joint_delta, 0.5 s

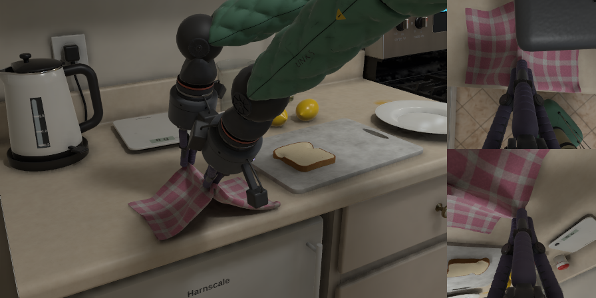R joints -2 58 5 50 -36 59 -94, 764 -215 76, 22 -17 -96, 92 37 14, 4. L joints -21 49 16 74 -10 13 12, 691 -141 78, 45 -43 -78, -31 -90 31, 4. Torso joints 276. Camera 446 543 443, 28 -88 -39, -95 -30 -2

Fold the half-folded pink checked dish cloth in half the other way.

R472504442432532617449496 L477452458484517612498496
